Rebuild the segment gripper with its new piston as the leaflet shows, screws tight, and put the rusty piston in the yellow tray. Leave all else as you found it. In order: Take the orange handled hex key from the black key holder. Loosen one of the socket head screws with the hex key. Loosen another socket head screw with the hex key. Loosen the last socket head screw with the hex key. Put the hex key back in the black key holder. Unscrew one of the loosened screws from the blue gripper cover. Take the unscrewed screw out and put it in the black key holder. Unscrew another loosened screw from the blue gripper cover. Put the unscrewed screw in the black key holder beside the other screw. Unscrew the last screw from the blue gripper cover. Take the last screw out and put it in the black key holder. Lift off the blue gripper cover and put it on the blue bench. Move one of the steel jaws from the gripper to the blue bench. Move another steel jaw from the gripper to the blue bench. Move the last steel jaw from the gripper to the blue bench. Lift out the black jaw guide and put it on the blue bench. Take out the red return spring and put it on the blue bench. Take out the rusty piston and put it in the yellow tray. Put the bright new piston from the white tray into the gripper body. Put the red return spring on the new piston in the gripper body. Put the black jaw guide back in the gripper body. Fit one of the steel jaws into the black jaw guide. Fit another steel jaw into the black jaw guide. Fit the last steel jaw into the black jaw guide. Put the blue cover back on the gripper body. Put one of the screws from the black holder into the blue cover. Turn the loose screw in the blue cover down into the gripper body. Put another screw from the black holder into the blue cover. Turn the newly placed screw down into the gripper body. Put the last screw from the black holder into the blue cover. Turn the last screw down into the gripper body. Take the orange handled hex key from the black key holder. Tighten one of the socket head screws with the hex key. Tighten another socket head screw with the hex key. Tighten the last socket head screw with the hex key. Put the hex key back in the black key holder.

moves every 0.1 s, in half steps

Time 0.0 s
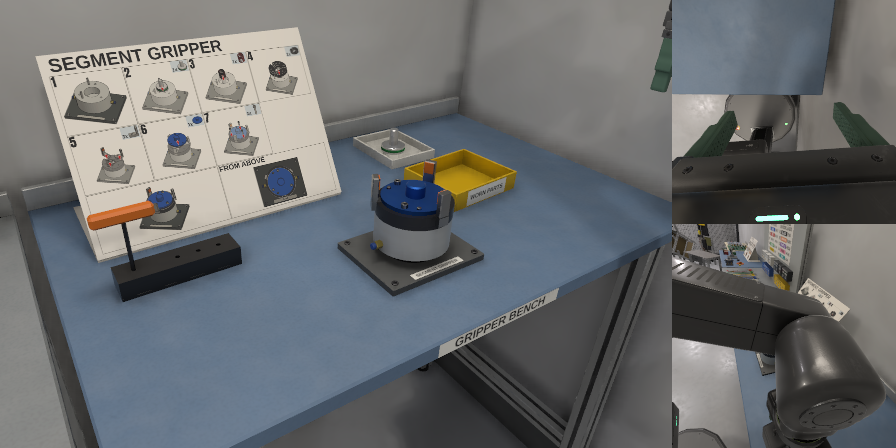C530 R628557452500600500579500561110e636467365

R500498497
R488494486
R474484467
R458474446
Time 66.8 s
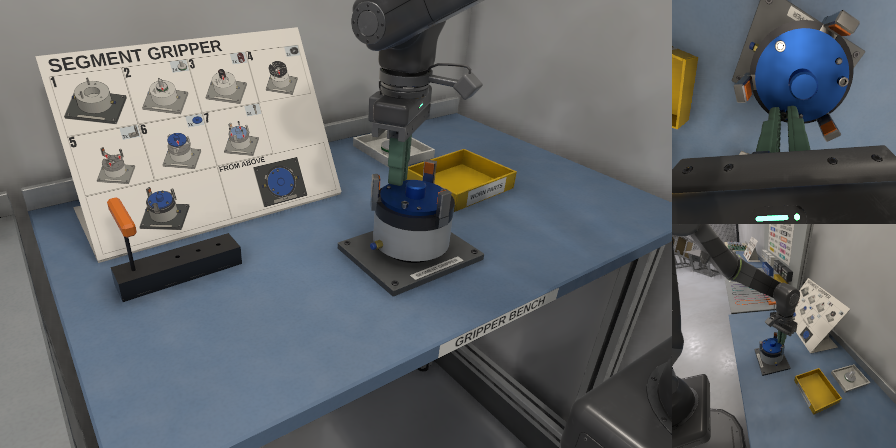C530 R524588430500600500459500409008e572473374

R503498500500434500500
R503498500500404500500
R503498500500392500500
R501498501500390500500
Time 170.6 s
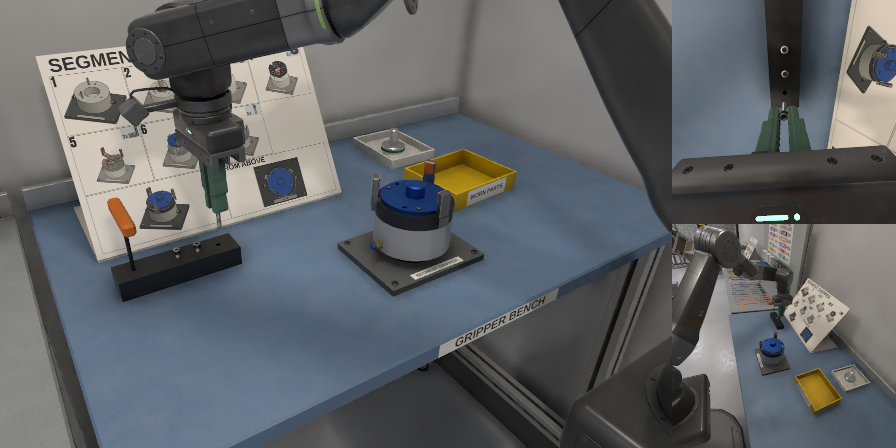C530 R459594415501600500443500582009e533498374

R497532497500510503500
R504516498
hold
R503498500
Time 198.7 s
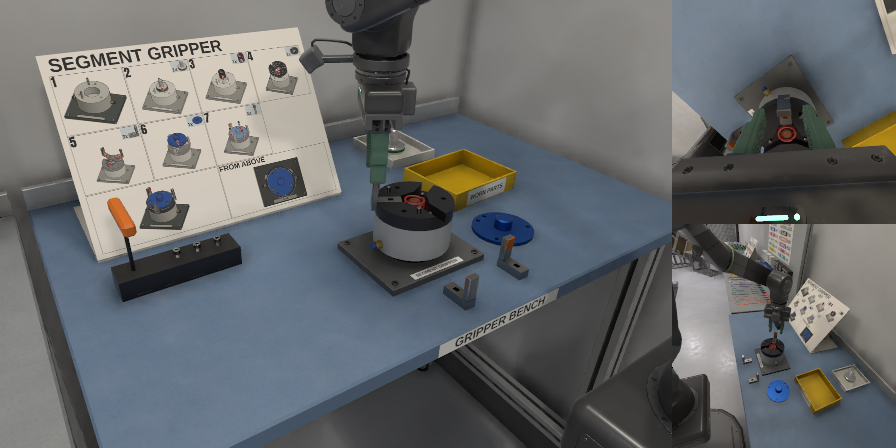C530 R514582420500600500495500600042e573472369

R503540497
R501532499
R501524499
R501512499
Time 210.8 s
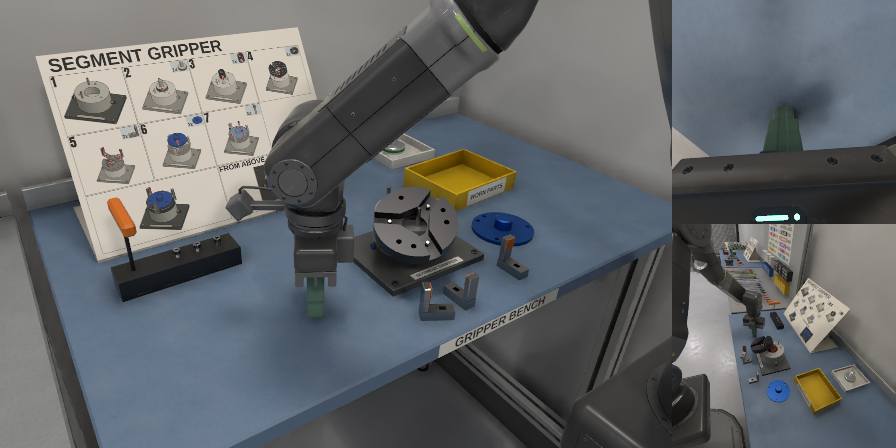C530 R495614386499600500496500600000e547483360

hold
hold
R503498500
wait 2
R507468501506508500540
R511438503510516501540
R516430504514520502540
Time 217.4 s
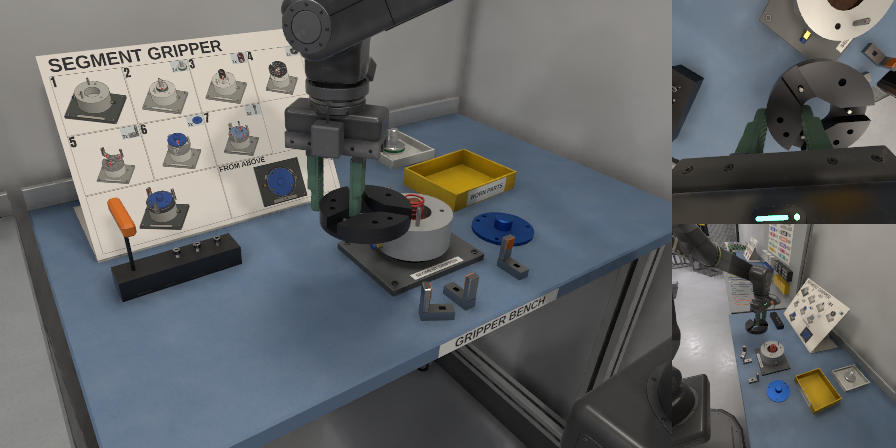C530 R500583397500600499593500464037e568472361

R484526493500564500500
R487536493500560500500
R488546492500554500500
R493566490500548500500
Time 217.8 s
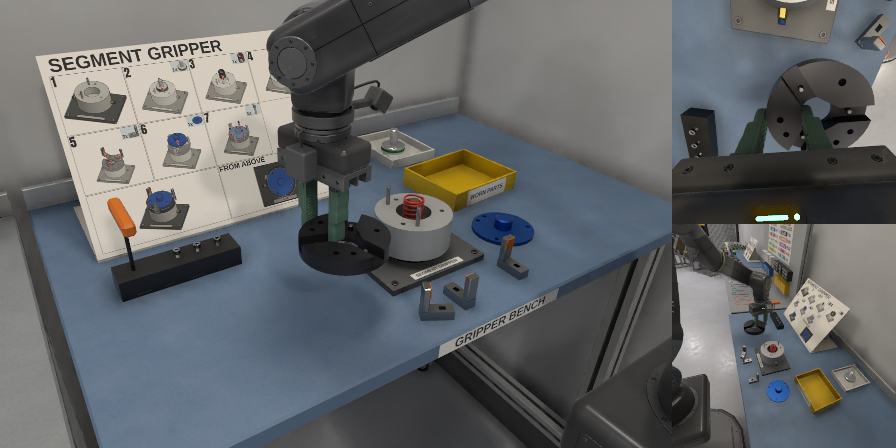C530 R496591396500600500568500427037e561475362

R495582490500538500500
R497582492500522500500
R500568494
R503538497
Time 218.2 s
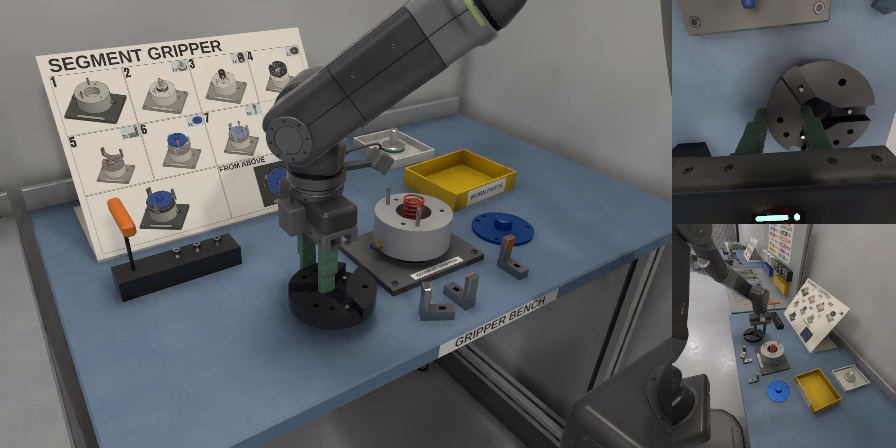C530 R495609394500600500553500415037e550482363

hold
hold
hold
R503502500499500499500
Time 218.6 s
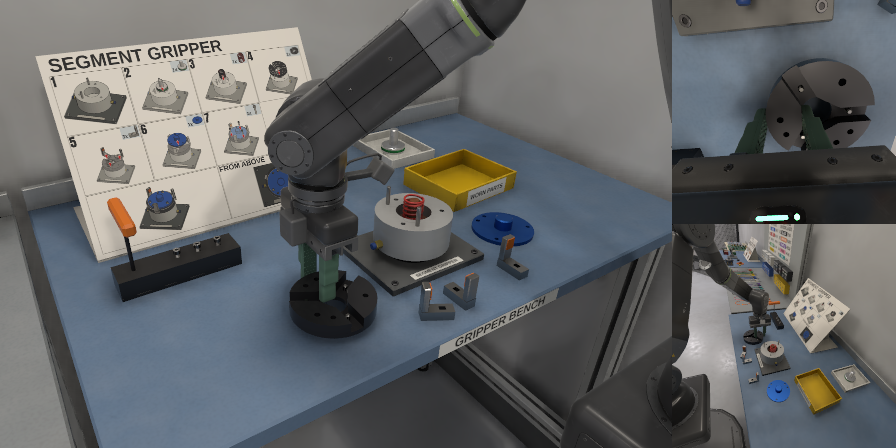C530 R495610394499600500554500416037e549482364

R501508501
R501508501
R503506500
hold
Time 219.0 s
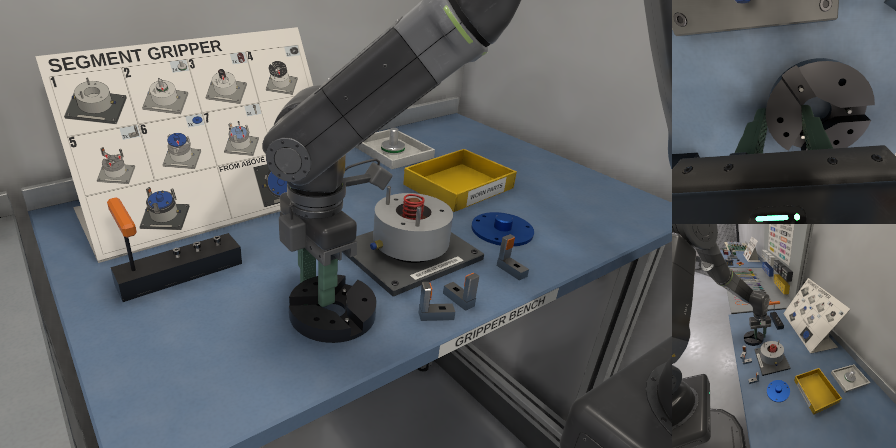C530 R495613394500600500554500416037e547484364

hold
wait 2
R501502499500500500514
R501502499500500500513
hold
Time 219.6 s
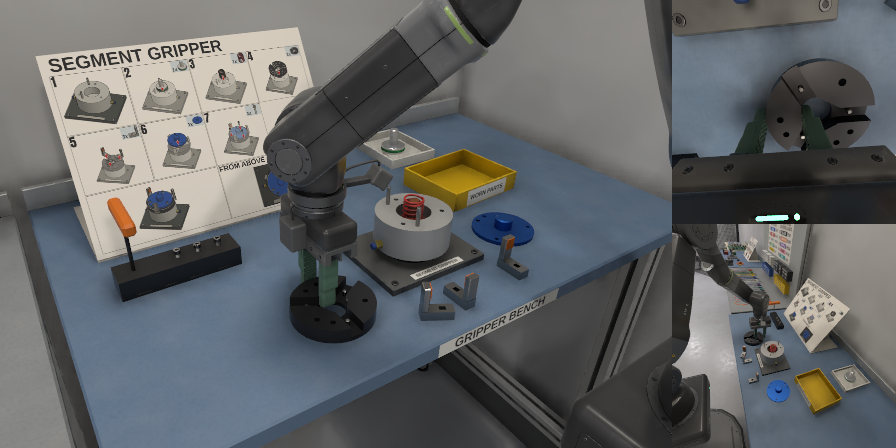C530 R495613394500600500554500416045e547484364

hold
R503484500500498500500
R503460503500496500500
R512440508500480500500
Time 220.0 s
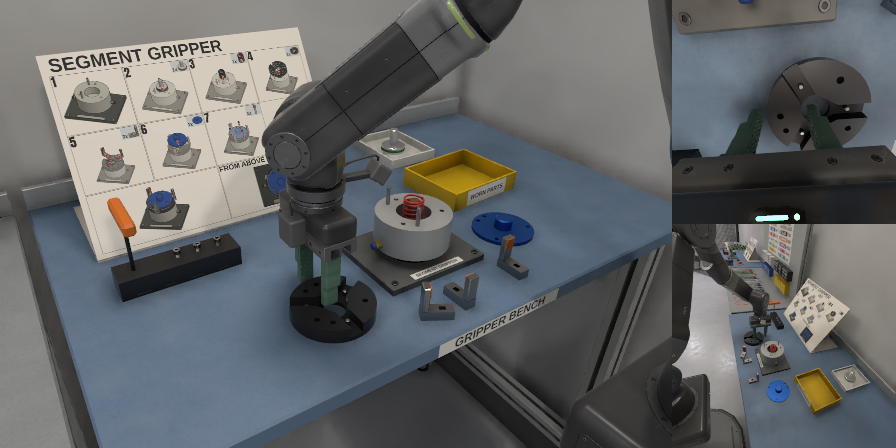C530 R495611394500600500554500416050e549482364

R527432518500454500500
R545430531500432500500
R559432545500418500500
R568434553500412500500
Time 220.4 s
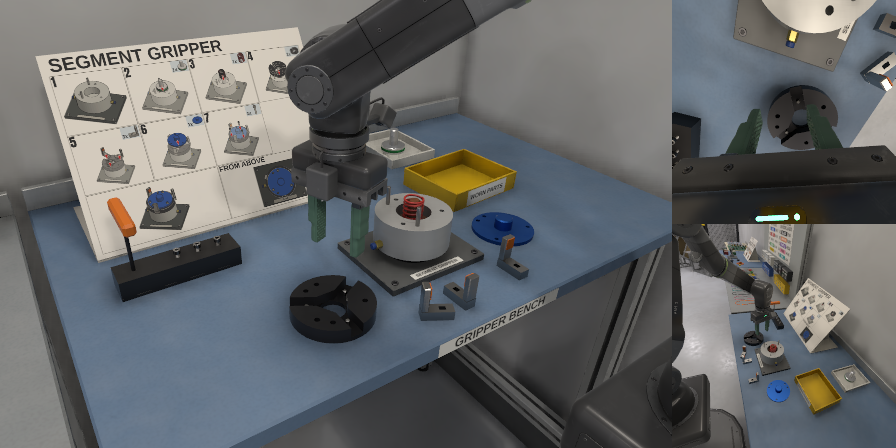C530 R503595401500600500586500449050e562475364

R574440553500410500500
R576446553501410499500
R578450557501410499500
R575462557501416499500
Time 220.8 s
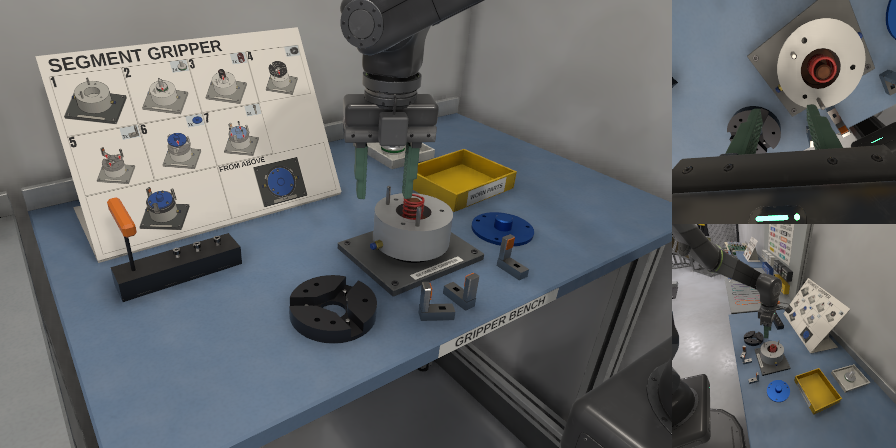C530 R519583413500600500599500514050e577470365

R568478551500428500500
R548498537501448499500
R523518519501468499500
R506524506501484499500
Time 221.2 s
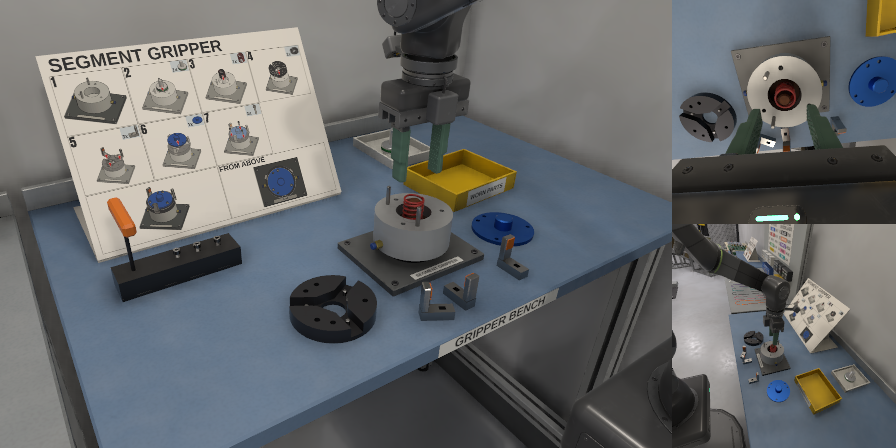C530 R529582421499600500586500552050e581469367

hold
R501502499
hold
hold
R501516499500500500491
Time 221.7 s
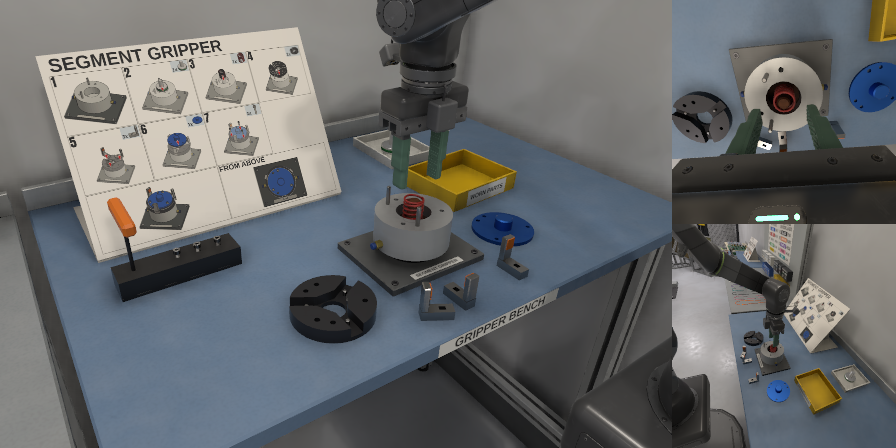C530 R529584421500600501584500554050e580469367

R501532499
R501540499
R501538499
R501534499
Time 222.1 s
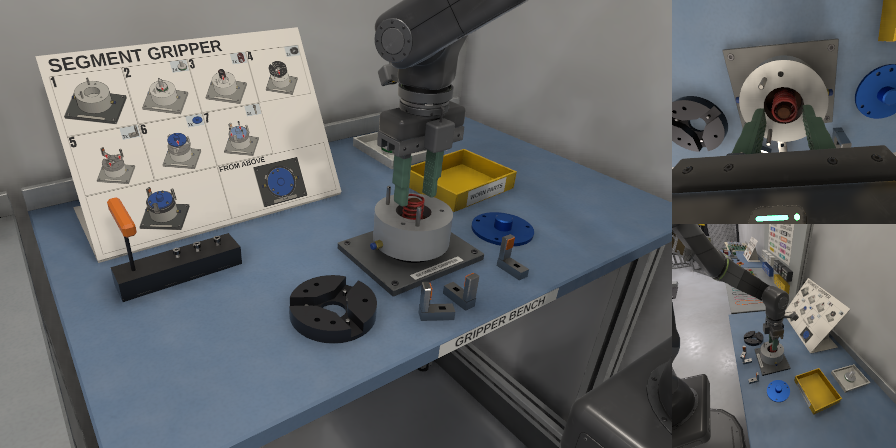C530 R529591421500600500584500554041e576471370

R503524500
R503512500
hold
hold
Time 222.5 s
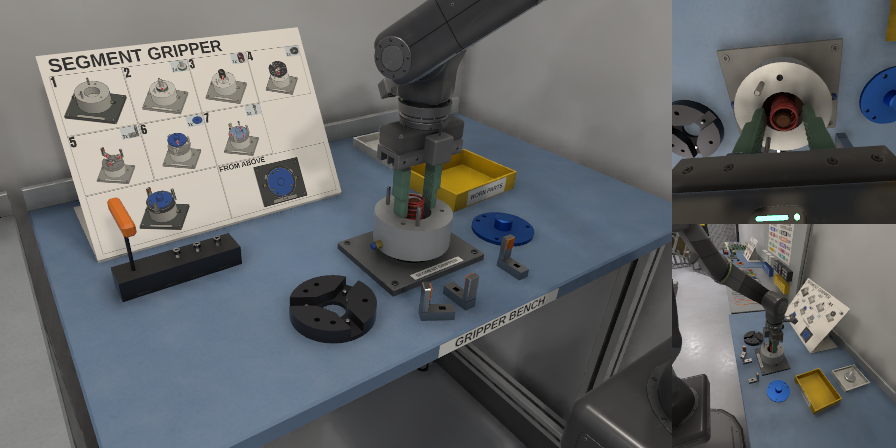C530 R529595421500600500584500554041e574472372

R500498500500500500460
hold
R501500499
hold
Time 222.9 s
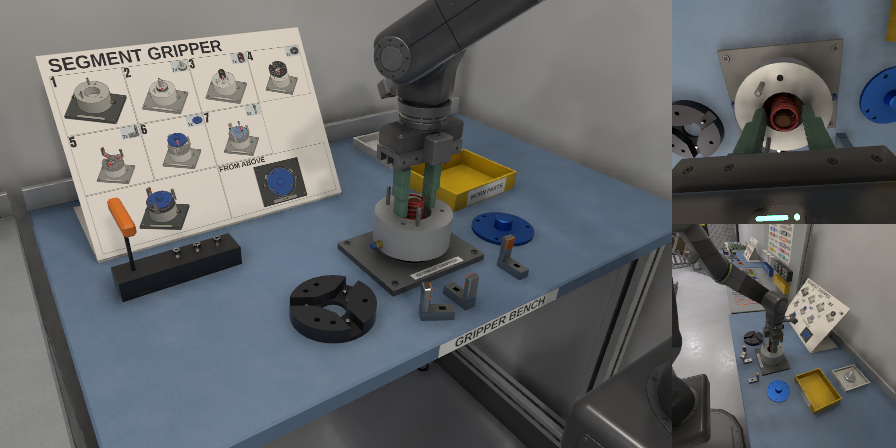C530 R529595421500600500584500554030e574472372

hold
hold
R501494499
R501476499
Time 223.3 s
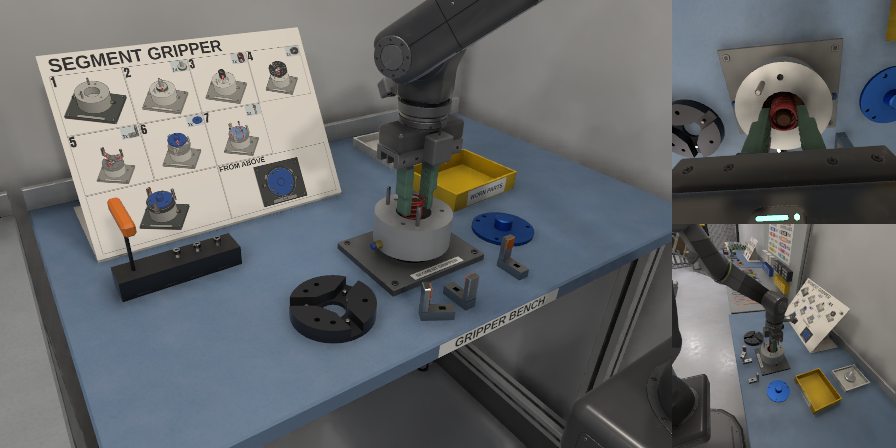C530 R529594421500600500584500554028e574472371

R499456499
R500448497
R501454499
R501474499
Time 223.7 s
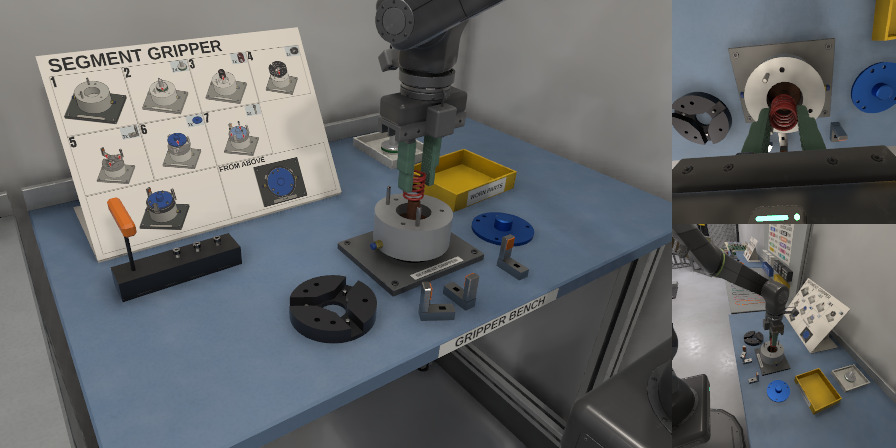C530 R529584421500600501584500554028e579469368

hold
hold
R503500500
R501496499
R491486495
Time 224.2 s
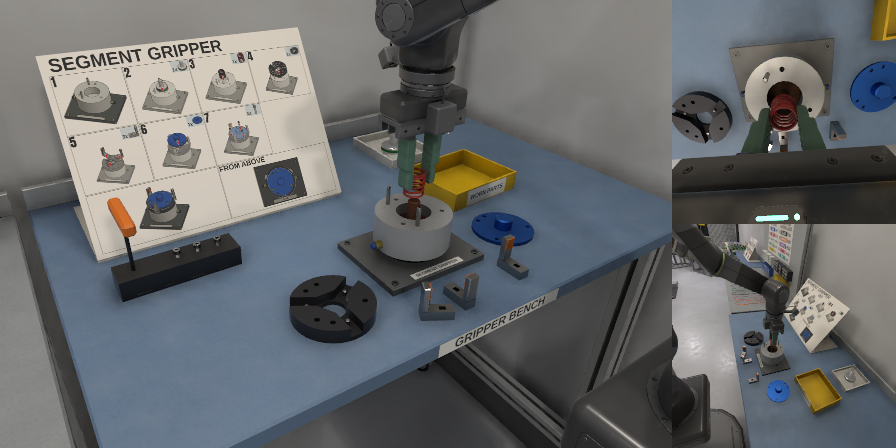C530 R529584421500600500584500554028e580469367

R477476486
R454480473
R432492461
R420506457
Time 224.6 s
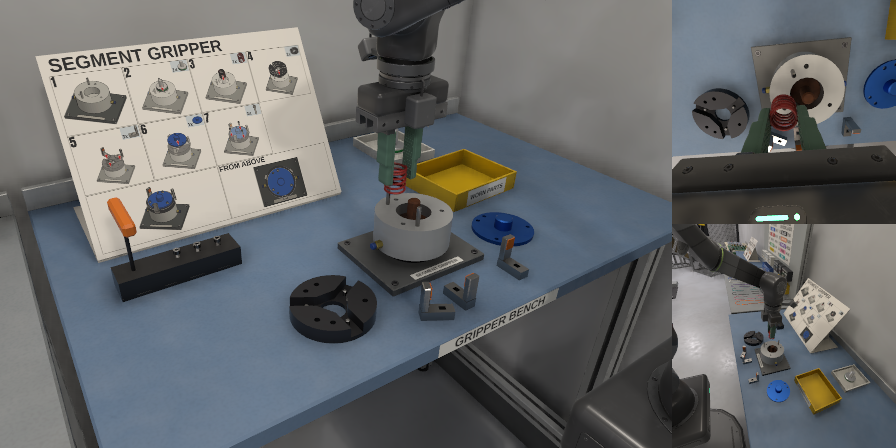C530 R519581415500600501584499554028e577470365

R417514454499500501500
R415522453
R415526450
R417532451
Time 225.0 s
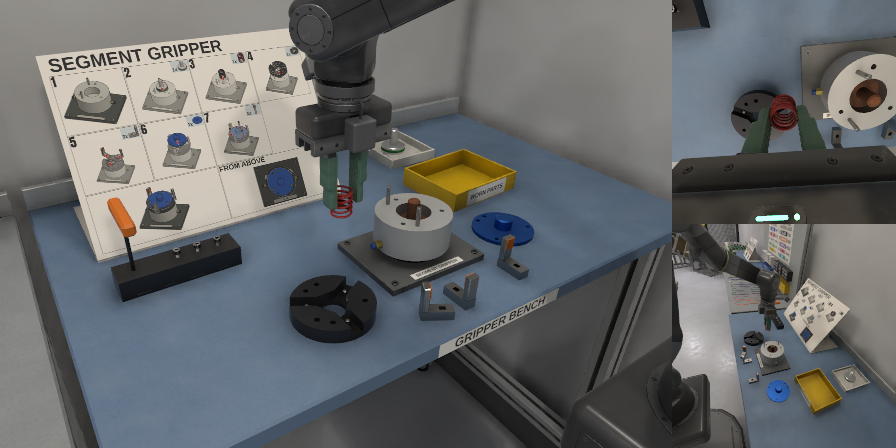C530 R501585405500600500584499554028e565474364

R418536456
R422542457
R427544458
R434550462
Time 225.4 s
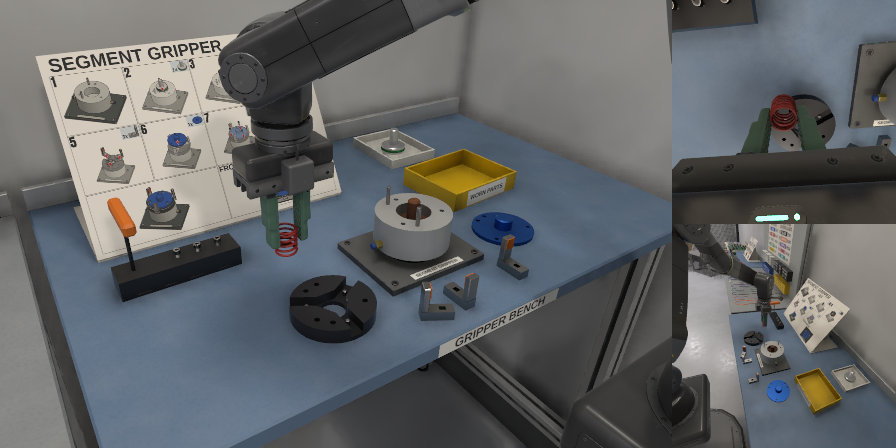C530 R483594395500600500584499554028e551481363

R444554472
R468554484
R491550495
R503540500
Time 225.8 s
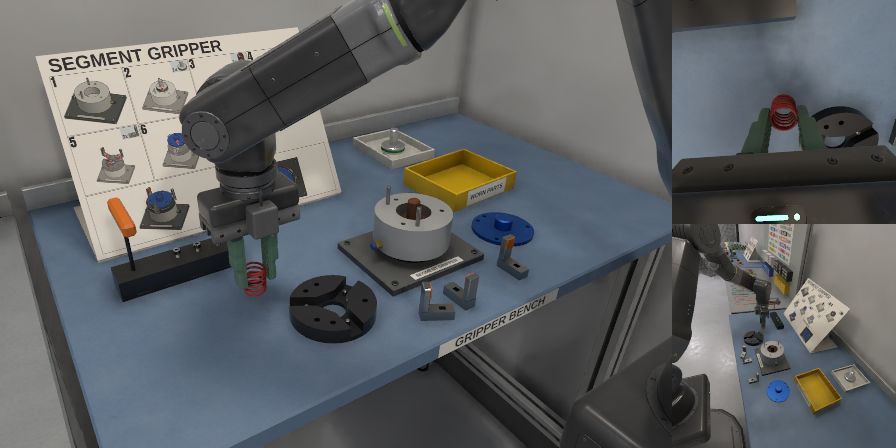C530 R475605391500600500584500554028e541488362

R503526500
R503512500
hold
hold
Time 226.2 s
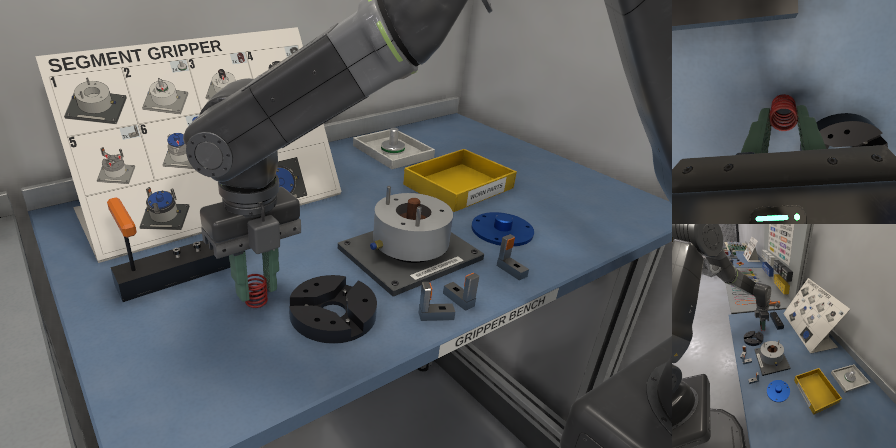C530 R475610391500600500584500554028e539490363

R503500500500500500514
R503500500500500500513
hold
hold
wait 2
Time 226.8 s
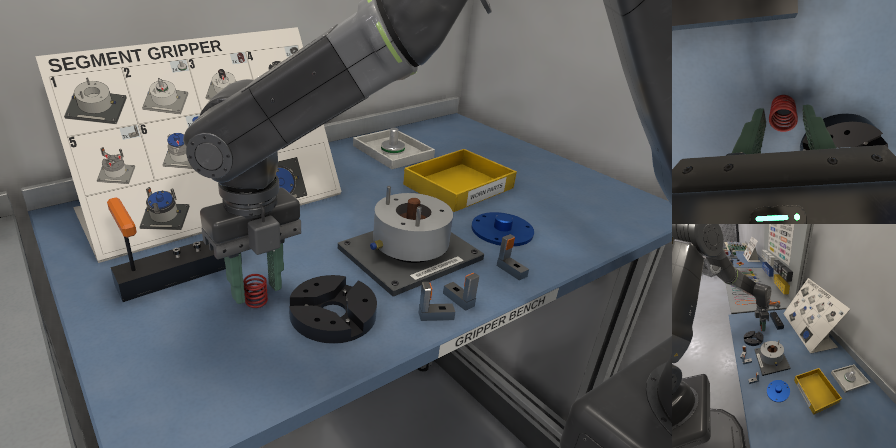C530 R475610391500600500584500554041e539490363

R503486500
R501462499
R509446503
R519442509
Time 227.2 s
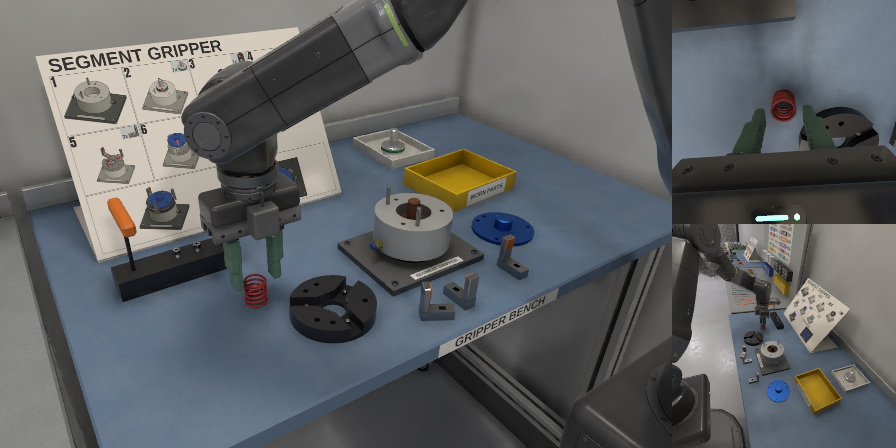C530 R476604392500600500584500554041e542487362

R536442520
R557440530
R573442536
R579446542
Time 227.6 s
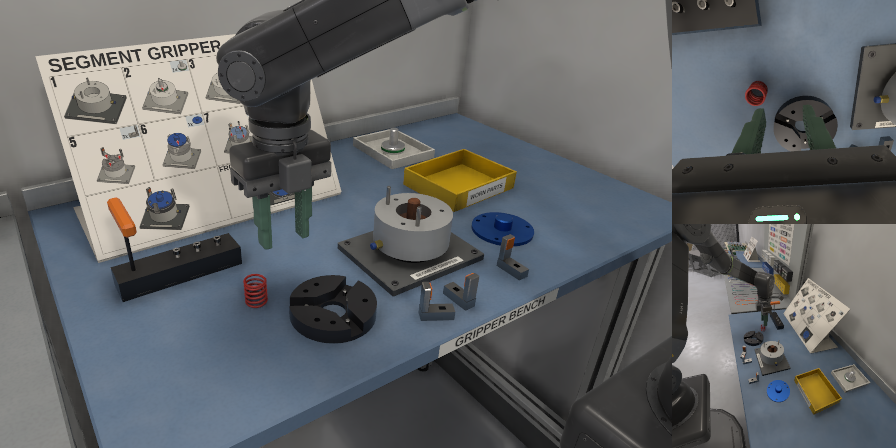C530 R484593397499600500584500554041e554479363

R579452545
R582458544
R586464543
R589468543
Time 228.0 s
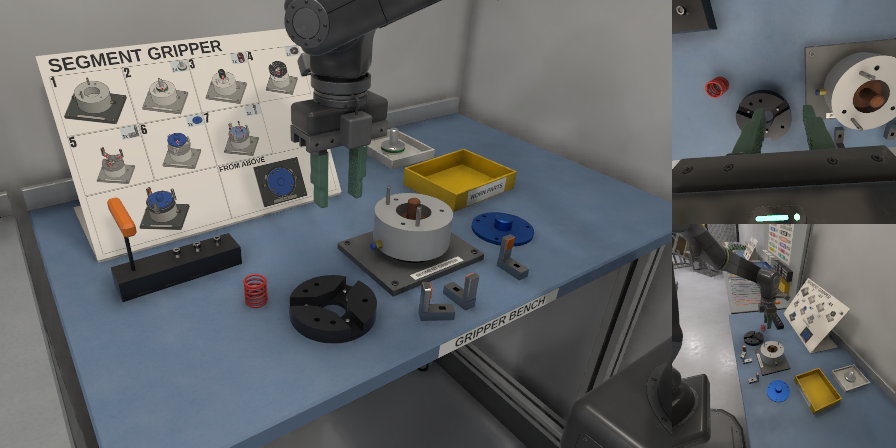C530 R501583406499600500584501554041e568472365

R589472546
R589478549
R582490544
R570506536
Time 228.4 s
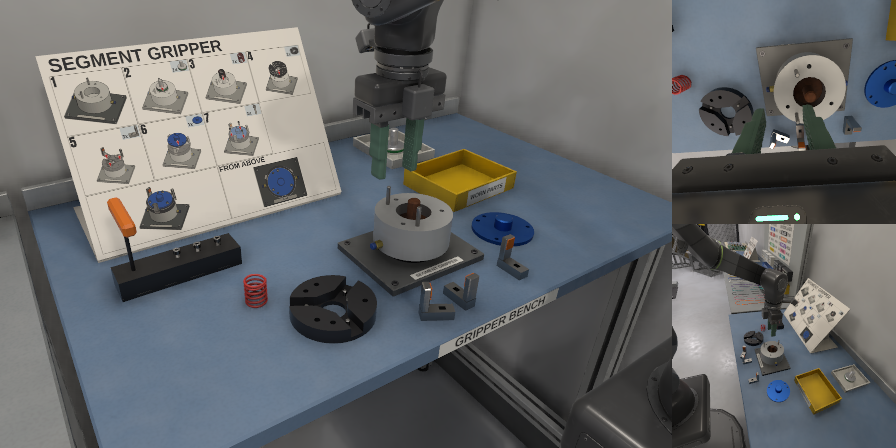C530 R522578417499600500584501554041e580469365

R549520524
R524530512
R509526503
R503512500
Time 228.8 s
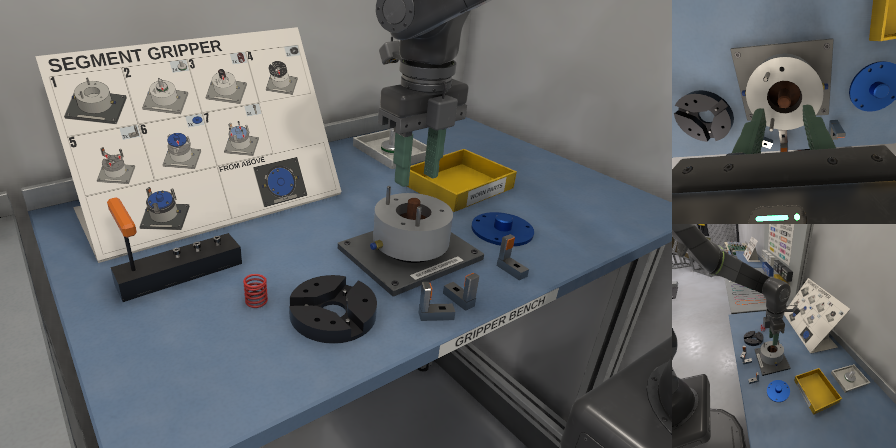C530 R529583421500600500584500554041e580469367

hold
hold
R501516499
R503532500
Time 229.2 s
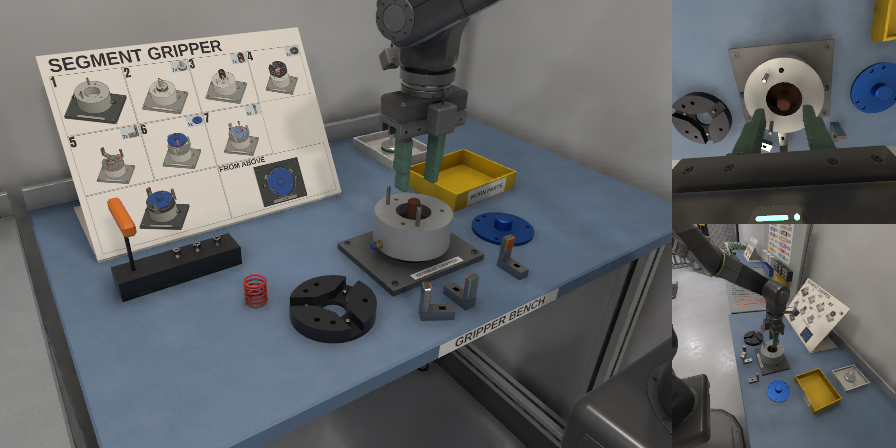C530 R529585421500600500584500554041e579469368

R503540500
R501538501
R501534499
R501524499
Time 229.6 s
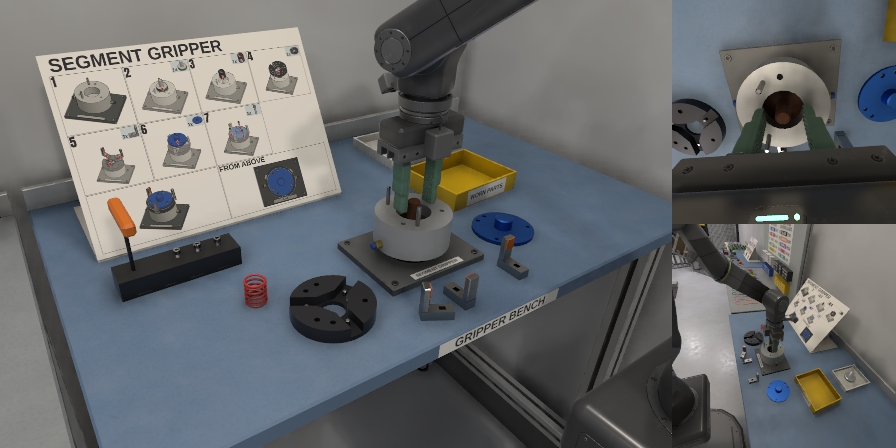C530 R529593421500600500584500554041e575471371

R501512499
hold
hold
R501498499500500500460
R501498499500500500460
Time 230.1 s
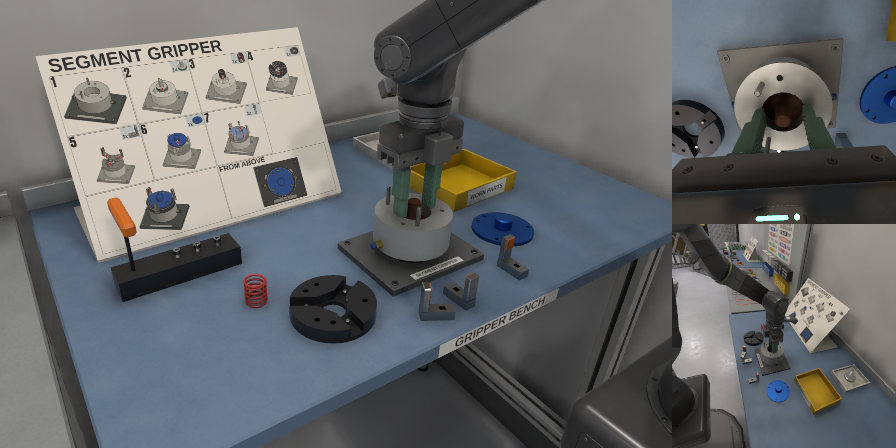C530 R529595421500600500584500554041e574472372

R501498499500500500460
R503498500500500500471
hold
hold
hold
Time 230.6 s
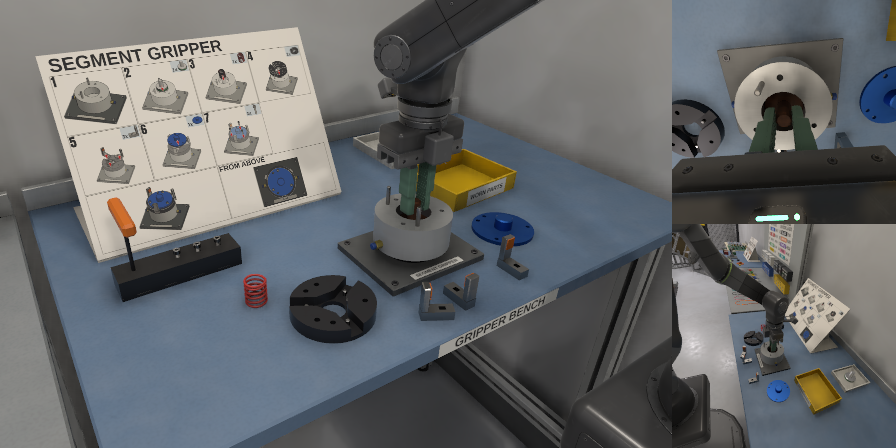C530 R529595421500600500584500554017e574472372

R501488501
R501476501
R501468501
R501468501
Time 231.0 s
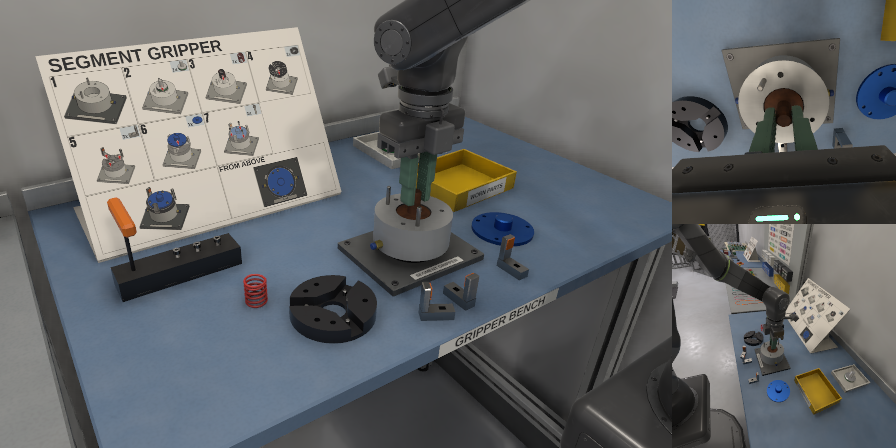C530 R529590421500600499584500554017e576471370

R501470501
R501472501
R501482501
hold
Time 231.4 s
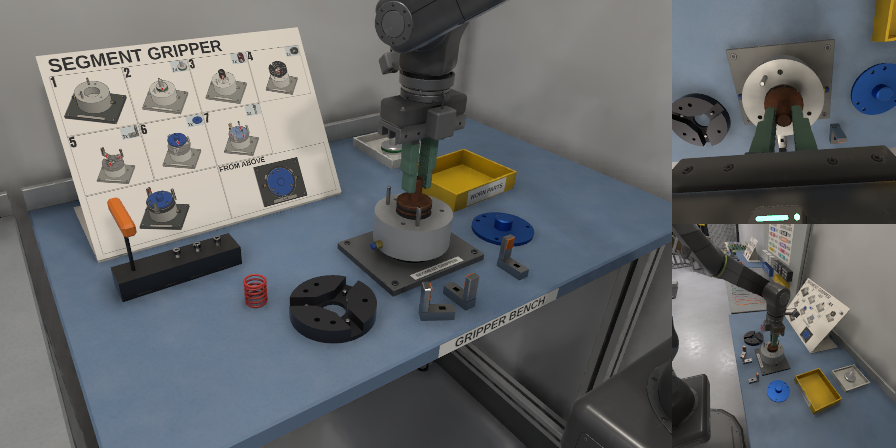C530 R529586421500600500584500554017e578470369

hold
R507480510
R516464526
R533462556
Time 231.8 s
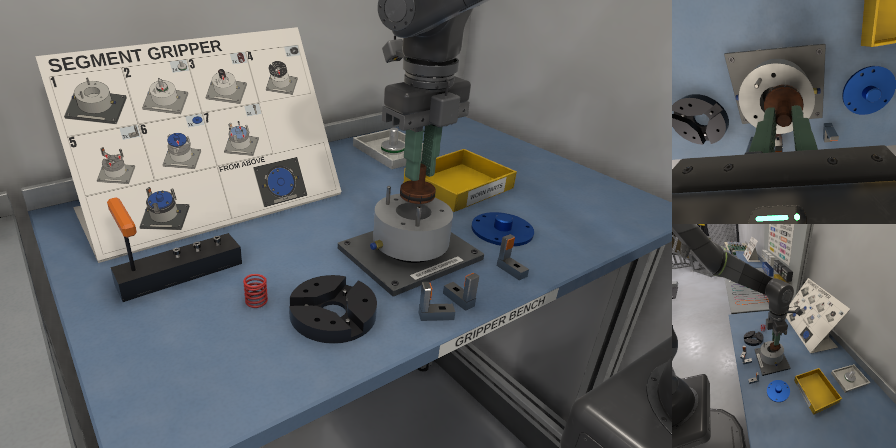C530 R530583424500600500584500554017e580469369

R545474581
R551486595
R554496598
R554504598
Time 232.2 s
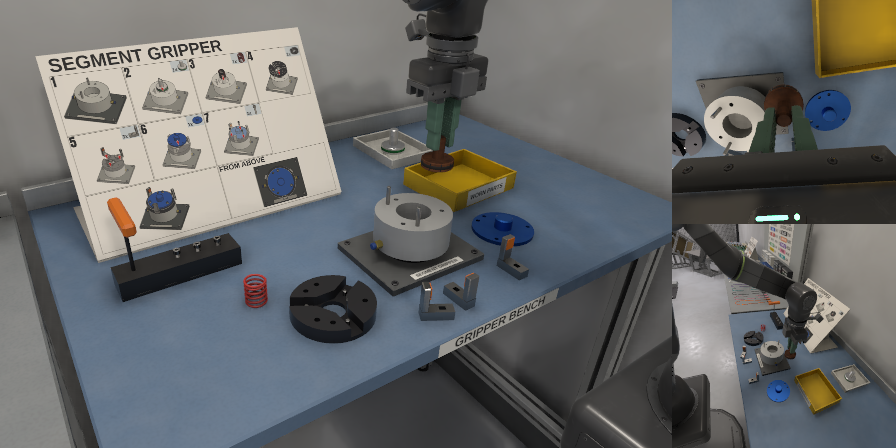C530 R542580446500600499584500554017e581471377

R552508599
R552514596
R553520595
R551530592
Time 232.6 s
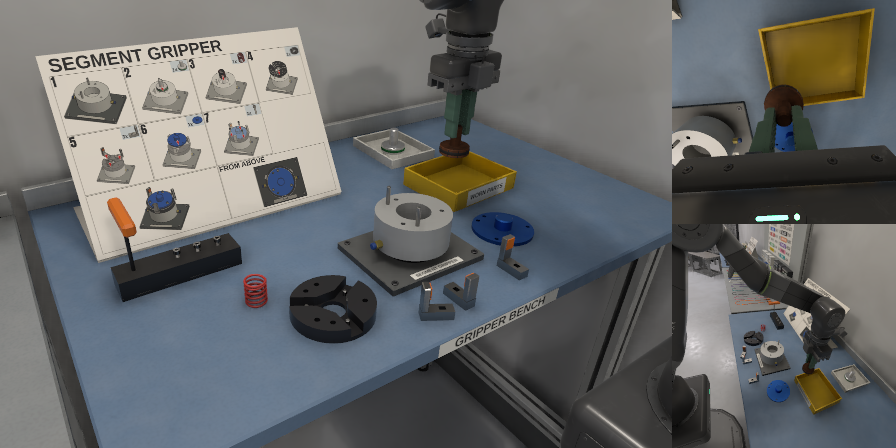C530 R552584467500600499584500554017e580476391

R545538587
R534540563
R522536535
R509520514
